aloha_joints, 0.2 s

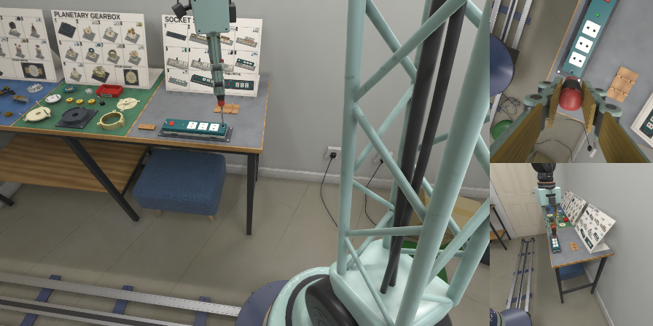R joints -6 18 109 -1 53 106, 674 63 215, 0 -1 -100, 99 -17 0, 31. Torso joints 18. Base. Camera 53 186 591, 61 -20 -77, -32 -95 0
[-0.102, 0.314, 1.897, -0.011, 0.931, 1.848, 0.17, 0.018, 0.000, 0.000, 0.000]

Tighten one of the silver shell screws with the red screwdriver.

[-0.097, 0.315, 1.901, -0.001, 0.925, 2.202, 0.12, 0.018, 0.000, 0.000, 0.000]
